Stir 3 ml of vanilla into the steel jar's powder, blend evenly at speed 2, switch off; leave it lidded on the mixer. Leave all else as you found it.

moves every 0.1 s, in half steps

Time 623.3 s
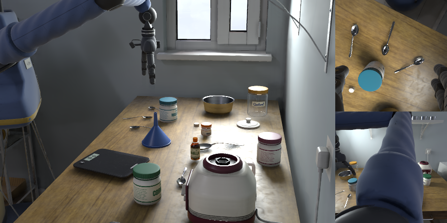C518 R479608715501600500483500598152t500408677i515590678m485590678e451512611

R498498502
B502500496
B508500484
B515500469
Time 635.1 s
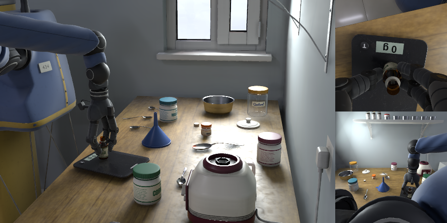C518 R442642589500600500544500590022t500476676i515520678m485520678e365525521

Rt500499500i500501500m500501500
Rt500498500i500502500m500502500
Rt500497500i500503500m500503500
Rt500496500i500504500m500504500
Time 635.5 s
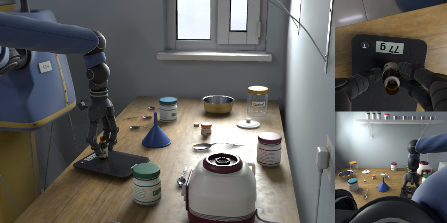C518 R442642589500600500544500590028t500472676i515523678m485523678e365525521

Rt500491500i500511500m500511500
Rt500493500i500509500m500509500
Rt500497500
hold
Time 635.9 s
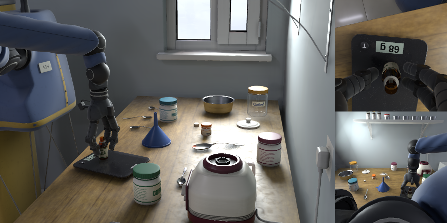C518 R442642589500600500544500590044t500466676i515532678m485532678e365525521

hold
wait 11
Rt500504500i500495500m500495500
hold
Rt500504500m500495500
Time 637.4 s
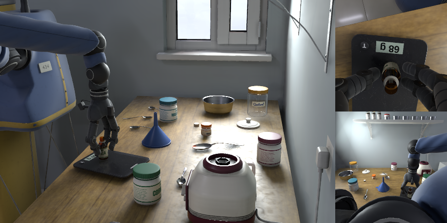C518 R442642589500600500544500590038t500469676i515529678m485529678e365525521

Rt500504500i500495500m500495500
Rt500504500i500495500m500495500
Rt500504500m500495500
Rt500504500i500495500m500495500
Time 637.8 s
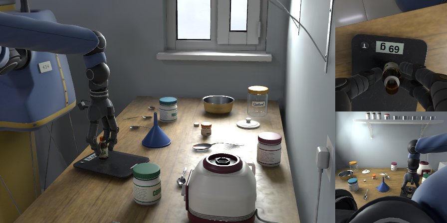C518 R442642589500600500544500590028t500473676i515524678m485524678e365525521

Rt500504500i500495500m500495500
Rt500499500m500495500
Rt500503499i500498499m500498499
Rt500509497i500495498m500495498
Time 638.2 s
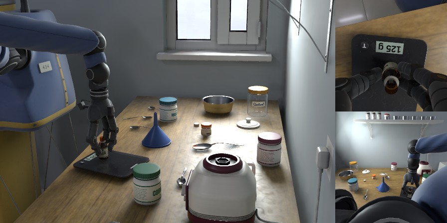C518 R442642589500600500544500590025t500473677i515521678m485521678e365525521

Rt500515495i500492497m500492497
Rt500515495i500491497m500490497
Ri500489496m500489496
hold
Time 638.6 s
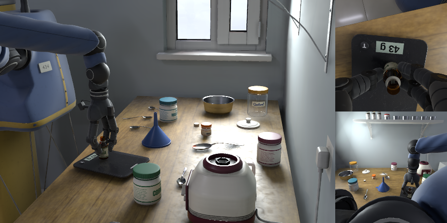C518 R442642589500600500544500590022t500476676i515521678m485521678e365525521

hold
hold
hold
R500480502
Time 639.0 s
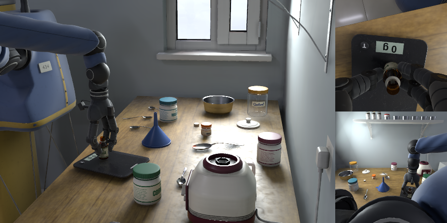C518 R442642589500600500544500590022t500476676i515521678m485521678e365525521

R500464502
R497450504
R497444504e481480503
R500446502e483480503
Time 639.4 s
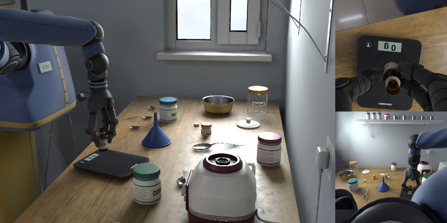C518 R442633589500600500544500590022t500476676i515521678m485521678e362521522

R500454502e487484504
R499474504
R500488502
R500496502
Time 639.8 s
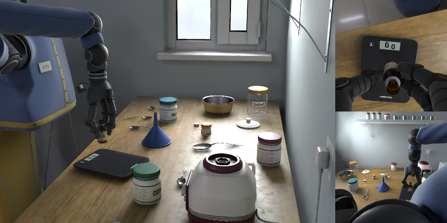C518 R442627589500600500544500590022t500476676i515521678m485521678e360518523

hold
hold
hold
R517484495
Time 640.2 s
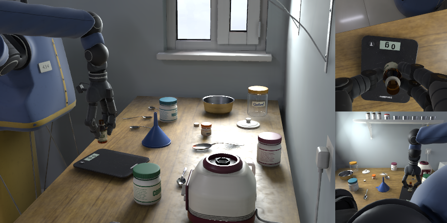C518 R442627589500600500544500590022t500476676i515521678m485521678e360518523

R541470486
R562462477499500496500e519484511
R578462470497500491500e522482514
R586470465494498487500e521488509
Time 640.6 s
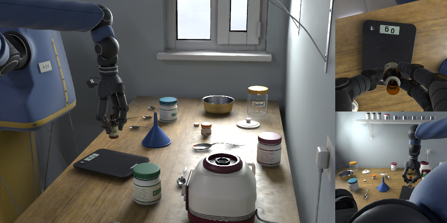C518 R455620584502600499544500590022t500476676i515521678m485521678e365514525

R591482462491496482500e521498505
R595492462490496476500e518508501
R595498462490498474500e515516496
R595500462488496472500e513516496
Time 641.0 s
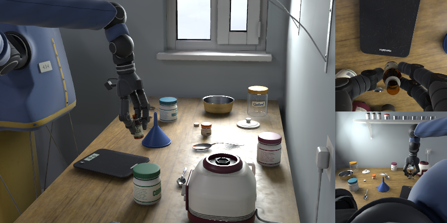C518 R476618575517598494542499591022t500476676i515521678m485521678e370514527

R595500462488496472500e513516496
R595500462488496472500e513522494
R595500462488496472500e513524494
R595500462489496470500e513526494
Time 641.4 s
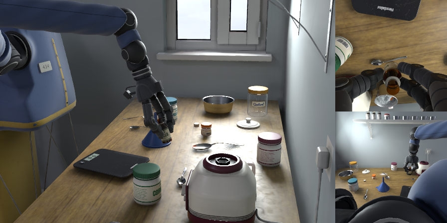C518 R498619566535593487539499592022t500476676i515521678m485521678e375517527

R593498460489496470500e513526494
R593500460488496472500e517532493
R595500462488496472500e519534493
R597502463489496470500e519536493
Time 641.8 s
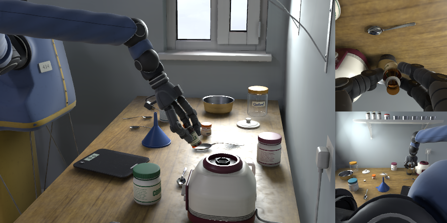C518 R519619557552584481536499593022t500476676i515521678m485521678e380521527

R595500462489496470500e521534495
R593500462489496470500e521536495
R593500462489496470500e521544493
R586502465489496470500e520550491
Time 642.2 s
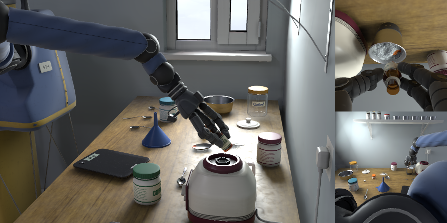C518 R541620548567570477533500594022t500476676i515521678m485521678e386527527

R575506471487496468500e512554488
R545508483488498464500e488576474
R519510495486498459500e469592465
R502510498486498459500e463592466
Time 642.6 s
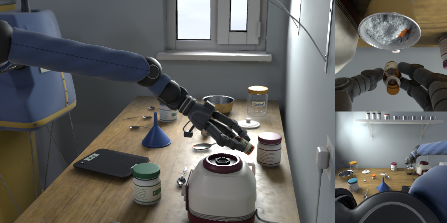C518 R553622543582550472532501595022t500476676i515521677m485521678e386540523

R500508502488500462500e470588473
R500508502491500468500e477574480
R498506502494498477500e486552488
R498500502496498485500
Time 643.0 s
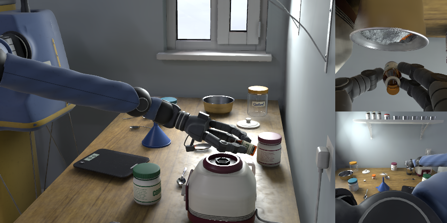C518 R554624543590530470532500595022t500476676i515521677m485521678e382554519

hold
hold
hold
hold
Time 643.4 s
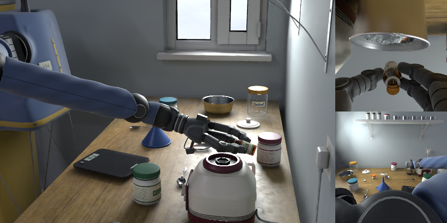C518 R553624543591528470531500595022t500476676i515521677m485521678e381555519

hold
hold
hold
hold
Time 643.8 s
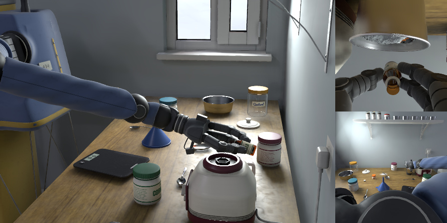C518 R553624543591528470531500595022t500476676i515521677m485521678e381555519

hold
hold
hold
R500492502496500487500
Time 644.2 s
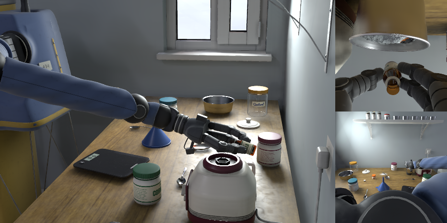C518 R553624543591528470531500595022t500476676i515521677m485521678e381555519

R502490500492500476500e504542499
R500492498490500472500e505556497
R498490500490500472500e510554500
R496492501493500481500
